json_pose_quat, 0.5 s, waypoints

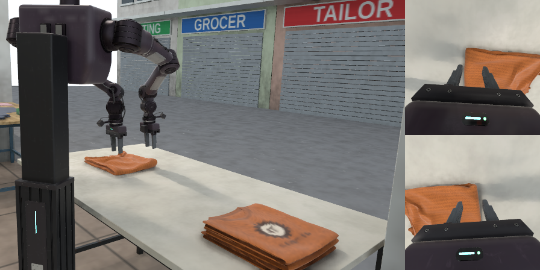R 565 -135 124, 8 -5 -100, -52 -86 0, 47. L 392 -29 125, 6 -3 -100, 51 86 0, 47. Base. Camera -1197 -812 524, 96 22 -18, 23 -97 5
{"right": {"position": [0.565, -0.135, 0.124], "rotation": [0.014, 0.963, -0.267, 0.046], "gripper": 0.047}, "left": {"position": [0.392, -0.029, 0.125], "rotation": [0.031, 0.265, 0.964, -0.007], "gripper": 0.047}, "base": [0.000, 0.000, 0.000]}

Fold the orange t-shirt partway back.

{"right": {"position": [0.558, -0.160, 0.081], "rotation": [-0.002, 0.964, -0.267, 0.001], "gripper": 0.051}, "left": {"position": [0.380, -0.052, 0.083], "rotation": [0.000, 0.265, 0.964, 0.001], "gripper": 0.051}}
